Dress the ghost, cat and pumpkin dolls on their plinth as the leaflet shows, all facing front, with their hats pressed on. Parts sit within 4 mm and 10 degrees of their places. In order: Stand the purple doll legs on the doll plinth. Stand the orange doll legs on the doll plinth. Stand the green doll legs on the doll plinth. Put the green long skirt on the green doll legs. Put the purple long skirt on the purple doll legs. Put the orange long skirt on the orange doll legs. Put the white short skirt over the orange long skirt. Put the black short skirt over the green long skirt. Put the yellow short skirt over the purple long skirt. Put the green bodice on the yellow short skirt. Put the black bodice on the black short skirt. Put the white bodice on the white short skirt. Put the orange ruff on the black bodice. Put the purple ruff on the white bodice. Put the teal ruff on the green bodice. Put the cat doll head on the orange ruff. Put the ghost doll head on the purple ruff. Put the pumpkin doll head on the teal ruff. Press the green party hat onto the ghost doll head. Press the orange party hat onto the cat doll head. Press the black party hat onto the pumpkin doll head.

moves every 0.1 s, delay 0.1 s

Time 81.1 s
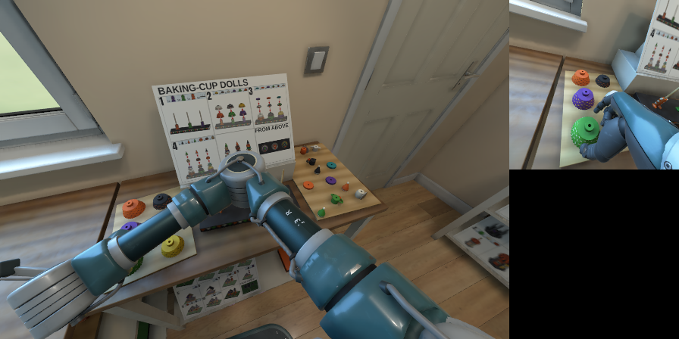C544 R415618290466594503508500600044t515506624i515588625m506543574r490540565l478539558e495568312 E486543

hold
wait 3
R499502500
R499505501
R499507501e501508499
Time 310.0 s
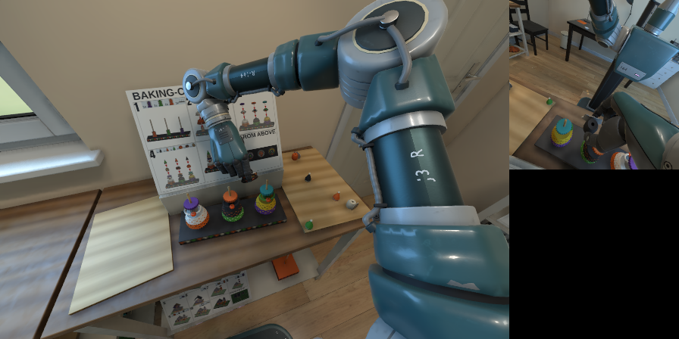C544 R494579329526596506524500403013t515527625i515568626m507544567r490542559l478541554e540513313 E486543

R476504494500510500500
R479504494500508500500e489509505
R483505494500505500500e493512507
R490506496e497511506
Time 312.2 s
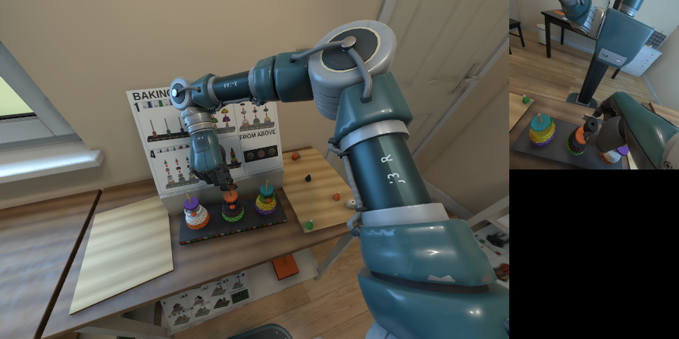C544 R482584326527596502508500400013t515527625i515568626m507544567r490542559l478541554e533519316 E486543

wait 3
R500500498
R500502498
R499503498
R499505498
R499505498
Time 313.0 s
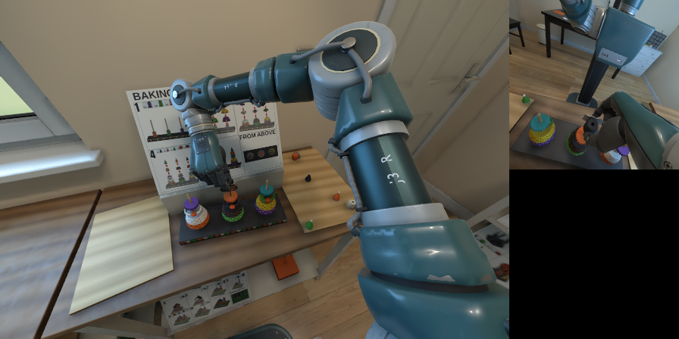C544 R482585326527596502508500400013t515527625i515567626m507544566r490542559l478541554e533519316 E486543

R500505499
R500505499
R500505499
R499504499
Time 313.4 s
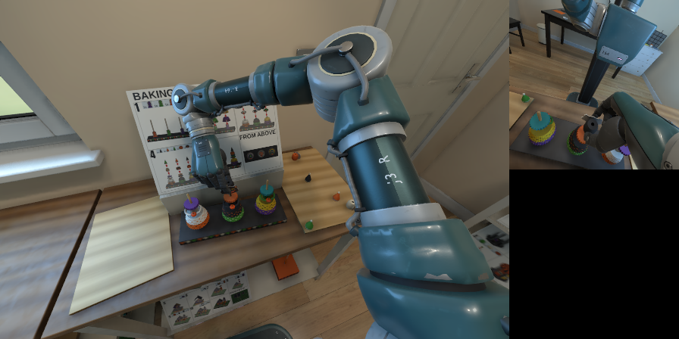C544 R482587326527596502508500400014t515527625i515567626m507544566r490542559l478541554e533520316 E486543

hold
hold
R500500498
hold
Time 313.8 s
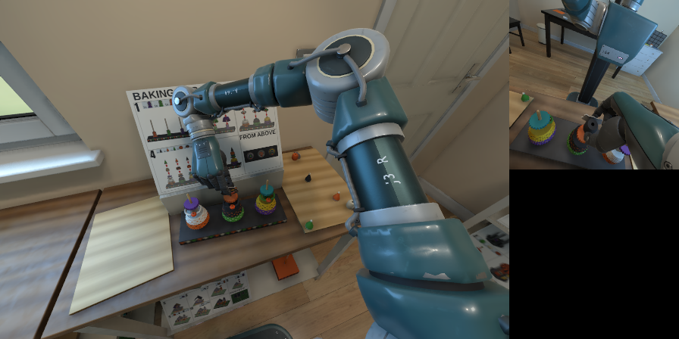C544 R482588326527596502508500400014t515527625i515567626m507544566r490542559l478541554e533521317 E486543

hold
R499502498
R499505498t501506498
R499508498
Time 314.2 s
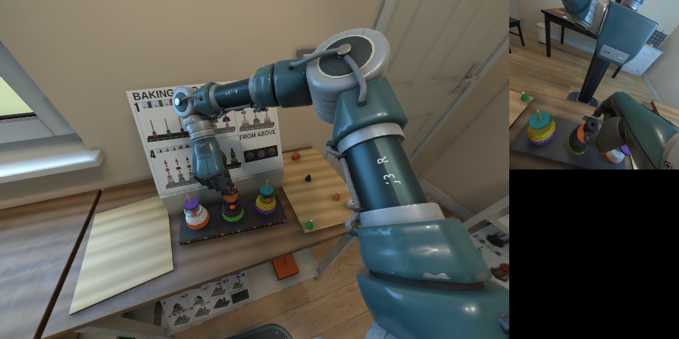C544 R482589326527596502508500400014t515527625i515567625m507544566r490542559l478541554e533521317 E486543

R500509499
R500509499
R500508498
R500507498
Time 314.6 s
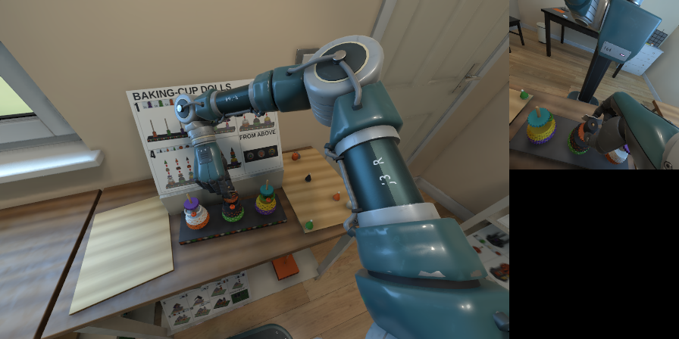C544 R482593326527596502508500400014t515526624i515567625m507544566r490542559l478541554e533522317 E486543

R500505499e500508503
R499503499e502510504
R499502499e502509504
Re500506503
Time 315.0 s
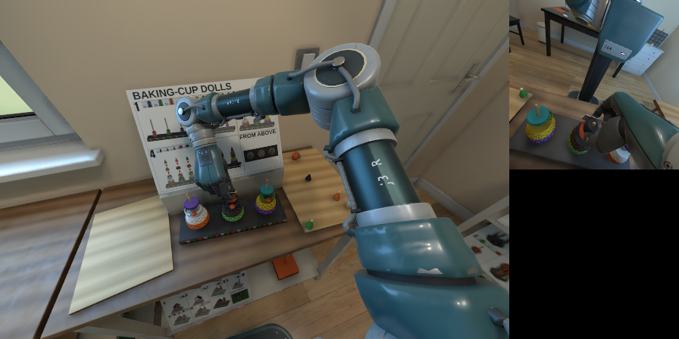C544 R482594326527596502508500400014t515527624i515567625m507544566r490542559l478541554e533525319 E486543

Rt501505499i500497499
Rt500502500i500499500
Rt500499500i500501500
Rt499498500i500501500
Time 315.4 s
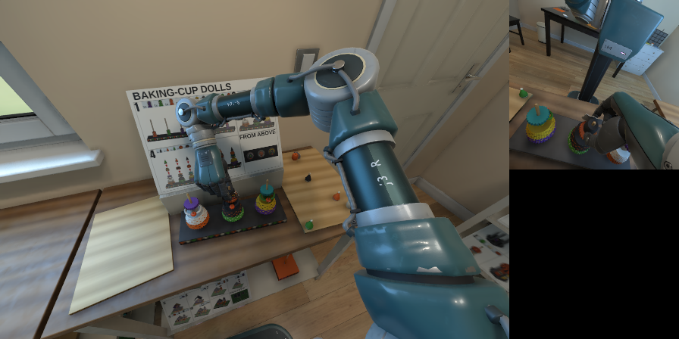C544 R482594326527596502508500400015t516526624i515568625m507544566r490542559l478541554e533526319 E486543

Rt500498500i500502500
Rt500498500i500502500
Rt500495500i500505500m500500501r500500501l500500501
Rt500495500i500505500m500500504r500500502l500498503
Rm500500506l500499504
